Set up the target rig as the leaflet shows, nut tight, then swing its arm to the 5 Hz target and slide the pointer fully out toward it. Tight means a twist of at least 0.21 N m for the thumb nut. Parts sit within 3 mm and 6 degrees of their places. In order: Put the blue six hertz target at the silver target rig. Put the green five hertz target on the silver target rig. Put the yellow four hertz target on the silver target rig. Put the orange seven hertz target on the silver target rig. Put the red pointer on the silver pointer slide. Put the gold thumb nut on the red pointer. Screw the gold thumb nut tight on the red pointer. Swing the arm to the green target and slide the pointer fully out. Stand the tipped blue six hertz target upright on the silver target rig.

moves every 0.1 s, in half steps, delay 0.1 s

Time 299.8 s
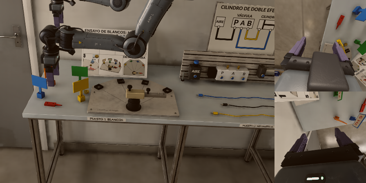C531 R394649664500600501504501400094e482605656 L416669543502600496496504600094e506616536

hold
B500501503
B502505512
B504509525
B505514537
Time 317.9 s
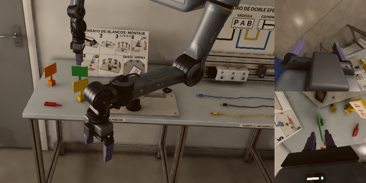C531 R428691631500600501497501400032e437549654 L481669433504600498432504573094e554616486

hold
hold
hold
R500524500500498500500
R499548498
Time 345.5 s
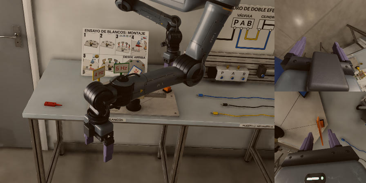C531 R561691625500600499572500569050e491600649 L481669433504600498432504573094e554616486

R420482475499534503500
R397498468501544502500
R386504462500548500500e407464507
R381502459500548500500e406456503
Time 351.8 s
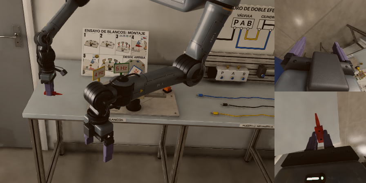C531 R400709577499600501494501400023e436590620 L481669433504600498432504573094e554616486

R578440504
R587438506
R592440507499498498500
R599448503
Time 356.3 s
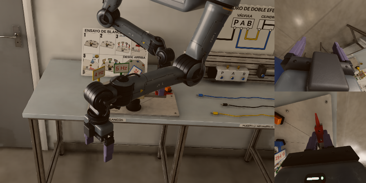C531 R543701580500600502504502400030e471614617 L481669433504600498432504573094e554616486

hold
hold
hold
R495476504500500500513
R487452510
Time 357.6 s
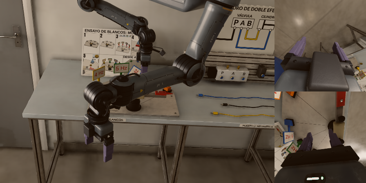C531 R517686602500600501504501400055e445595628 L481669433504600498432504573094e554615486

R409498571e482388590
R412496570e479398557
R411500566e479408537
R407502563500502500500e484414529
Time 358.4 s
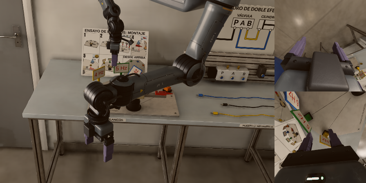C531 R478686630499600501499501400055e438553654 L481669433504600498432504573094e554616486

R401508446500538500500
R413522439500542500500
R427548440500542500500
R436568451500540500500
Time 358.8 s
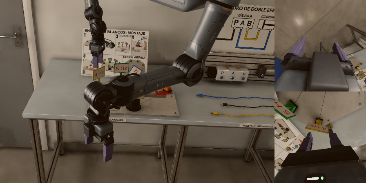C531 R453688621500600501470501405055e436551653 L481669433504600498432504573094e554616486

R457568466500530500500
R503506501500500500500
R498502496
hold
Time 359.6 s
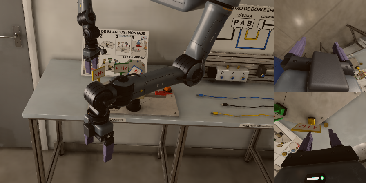C531 R448693617500600501459502409055e434555649 L481669433504600498432504573094e554616486

R468494485500450500500
R464508481500440500500
R468526481500446500500
R479544485500460500500
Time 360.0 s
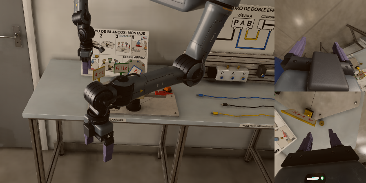C531 R440693613500600501498501400055e434555648 L481669433504600498432504573094e554616486

R492566491500478500500
R501580497
R506574498
R504556498e502546469
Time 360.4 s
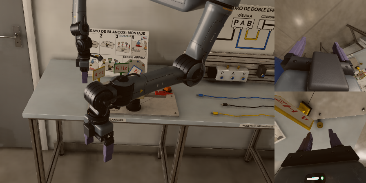C531 R439706611500600501512501401055e432567641 L481669433504600498432504573094e554616486

R500530500e500524480
Re499506494 L500500500
R501500502
hold
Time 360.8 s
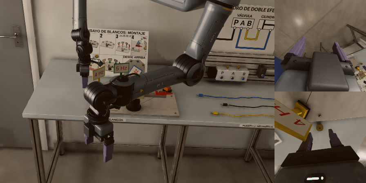C531 R439714611500600501512501401055e433573637 L481669433504600498432504573094e554615486

hold
hold
R499520503
R500540504
R501548502
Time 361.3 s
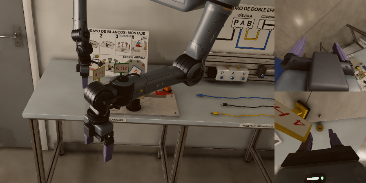C531 R439715611500600501512501401055e433574636 L481669433504600498432504573094e554616486

R500546500
R500536500
R499524498500500500469
R500516500
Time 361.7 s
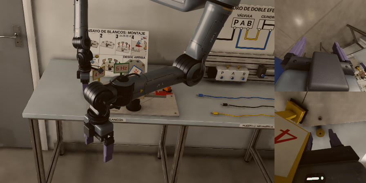C531 R439725611500600501512501401055e435582632 L481669433504600498432504573094e554616486

R500510500
hold
hold
R500500500500500500460
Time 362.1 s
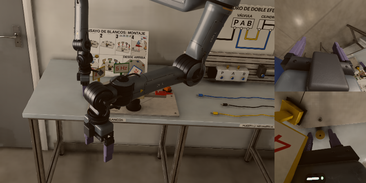C531 R439728611500600501512501401046e436584630 L481669433504600498432504573094e554616486

R500500500500500500469
R500496500
R500484500
R497468499
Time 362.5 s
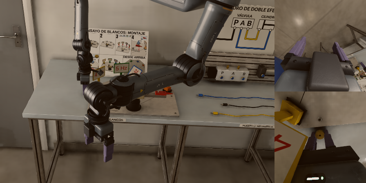C531 R439727611500600501512501401029e436584630 L481669433504600498432504573094e554616486

R497448499e481456521
R500436500
R501442502
R501458502
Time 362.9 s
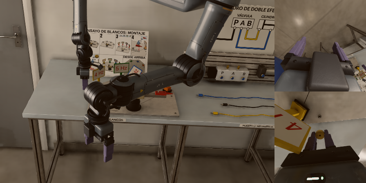C531 R439717611500600501512501401029e433575635 L481669433504600498432504573094e554616486

R501478502
R500492500
hold
hold
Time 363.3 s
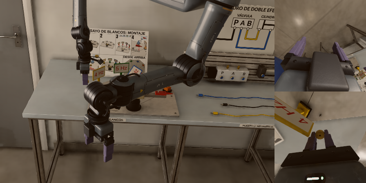C531 R439711611500600501512501401029e432570639 L481669433504600498432504573094e554616486

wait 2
R508486488500486500500
R516470476500472500500
R525452461500456500500
R532436452500442500500
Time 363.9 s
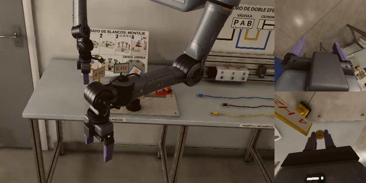C531 R440709609500600501519501402029e432569639 L481669433504600498432504573094e554616486

R538426441500434500500
R543424438500430500500
R544436436500424500500e485488485
R543454438500422500500e483504470
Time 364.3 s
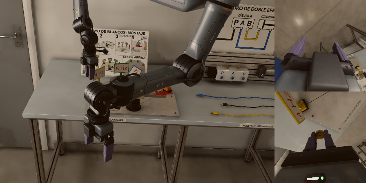C531 R448694597499600500560501420029e430562641 L481669433504600498432504573094e554616486

R545476446500422500500e484518463
R547492458502420499500
R554498473500420500500
R559500486500420500500
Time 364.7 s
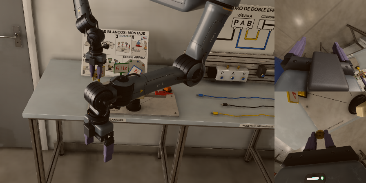C531 R460686583499600500597501476029e426565633 L481669433504600498432504573094e554616486

R564500497500420500500
R565500499500420500500e498524470
R565500500500422500500e498526464
R565502499500420500500e498530460
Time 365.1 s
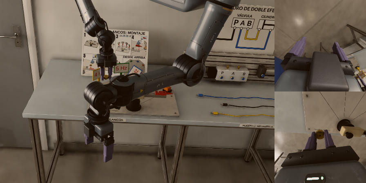C531 R475685581499600499593501536029e426571627 L481669433504600498432504573094e554616486

R565502500500420500500e504534464
R567500500500420500500e509536470
R567498500500420500500e513540469
R567498500500420500500e516542465
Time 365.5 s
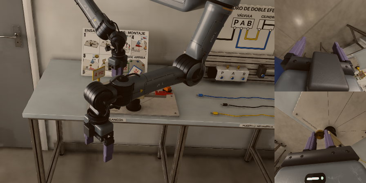C531 R490686581500600499555501584029e427578619 L481669433504600498432504573094e554615486

R569498499500420500500
R570498501500420500500
R568500497500420500500
R567500500502420499500
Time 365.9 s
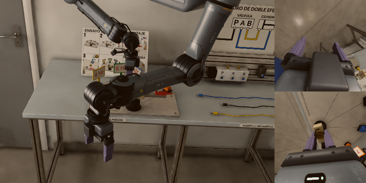C531 R506685582500600499496501600029e430588608 L481669433504600498432504573094e554616486

R568500502502422499500
R566500502500422500500
R565500500500420500500
R564502501500420500500
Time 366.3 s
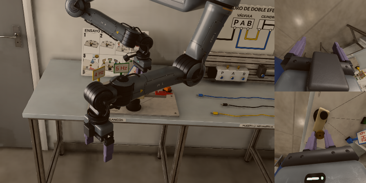C531 R520685583501600499439501579029e438599593 L481669433504600498432504573094e554616486

R566502502500422500500
R564504501500422500500e577546472
R559518501500426500500e572532444
R549534499500432500500e563514419
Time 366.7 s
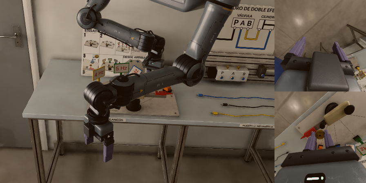C531 R534686583501600500404501529029e453609585 L481669433504600498432504573094e554616486

R534540499502450499500
R520536500502468499500e527496447
R507522501500484500500e512498477
R501506502
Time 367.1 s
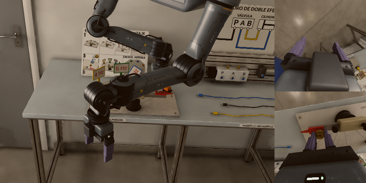C531 R541694583501600501401501490029e464611569 L481669433504600498432504573094e554616486

hold
hold
R500508500
R497514499e497498499
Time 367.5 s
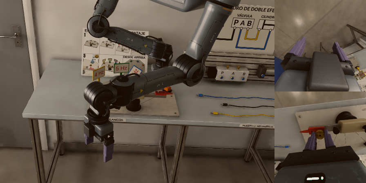C531 R541695583501600500401501488029e464611569 L481669433504600498432504573094e554616486

R499514498e496500506
R500510500500506500500e496500510
R502506499500530500500e490504528
R502504499500560500500
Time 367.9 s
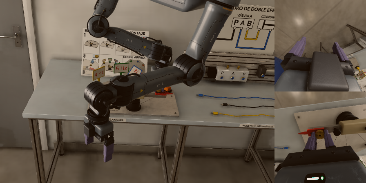C531 R541698583501600500401501489029e463611569 L481669433504600498432504573094e554615486

R502504499500588500500
R502504499500606500500
R501504497500612500500
R501504497500612500500
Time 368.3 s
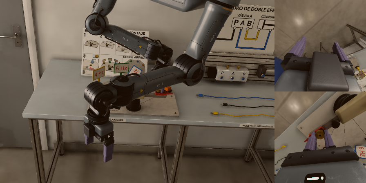C531 R543698583501600500412501548029e460612584 L481669433504600498432504573094e554615486

R500504496500612500500
R498504496500612500500
R498504496500612500500
R498504496500612500500
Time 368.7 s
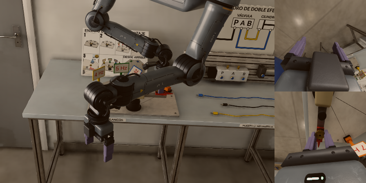C531 R544698581501600499478501598029e459613597 L481669433504600498432504573094e554615486

R497504497500612500500
R497504497500614500500
R495504498500614500500
R495504498500612500500
